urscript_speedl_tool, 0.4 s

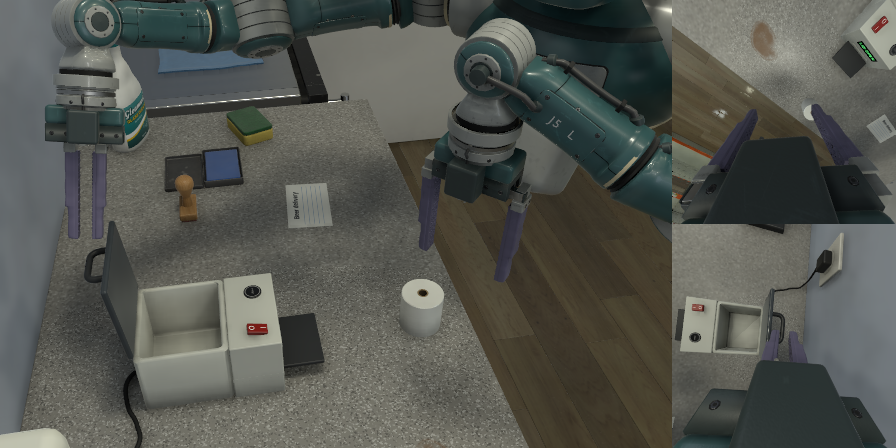R -286 495 609, -6 87 -49, -97 -17 -18, 14. L 141 491 561, 0 100 0, -83 0 56, 80. Camera 1647, 0 63 78, 100 0 0

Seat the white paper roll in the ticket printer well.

speedl(in_tool([-0.020, -0.144, -0.035, 0.38, -0.10, -0.06]), a=5) # right
rq_move(146) # right
speedl(in_tool([0.000, 0.000, 0.000, 0.00, 0.00, 0.00]), a=5) # left
rq_move(0) # left
